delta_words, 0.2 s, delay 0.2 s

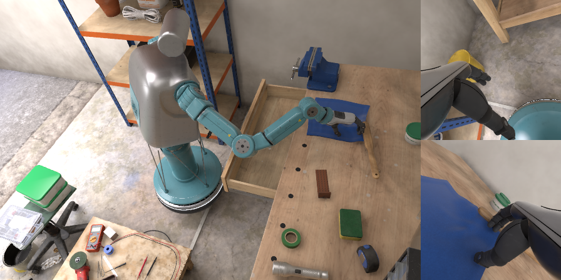R 369 1054 847, 29 96 -4, 95 -29 -13, 57, tips 15 11 124, 21 84 125, 4 84 125. L -210 1424 1231, -26 96 -12, -88 -29 -38, 96, tips 15 12 123, 21 -106 124, 4 -106 125. Camera 1960, -13 76 64, 98 17 0

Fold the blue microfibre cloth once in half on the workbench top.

R right 1 down 7 tipaway 0 open 3t500497500i500501500m500500500 L right 1 tipaway 0
